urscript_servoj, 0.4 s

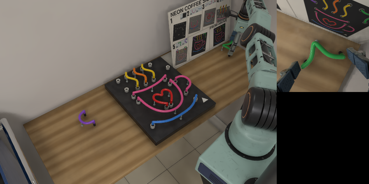R joints 60 90 22 10 -17 80 -87, 426 -592 795, 8 5 -100, 49 -87 0, 111. Torso joints 358. Base. Camera -51 547 1695, 48 -46 -75, -69 -72 0
servoj([1.0510, 1.5723, 0.3922, 0.1785, -0.3054, 1.4007, -1.5129])
rq_move(50)
set_torso([0.358])
set_base([0.000, 0.000, 0.0000])

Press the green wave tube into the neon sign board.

rq_move(82)
set_base([0.000, 0.000, 0.0001])
